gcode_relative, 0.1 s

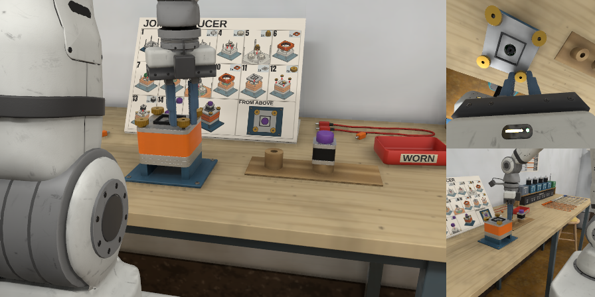R 460 10 122, 1 0 -100, 48 -88 0, 23. Base. Camera -222 -220 334, 91 21 -35, 22 -97 -1

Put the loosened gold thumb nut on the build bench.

G91 G1 X0.0 Y0.0 Z0.0 A-0.1 B0.0 C3.9 S18.5
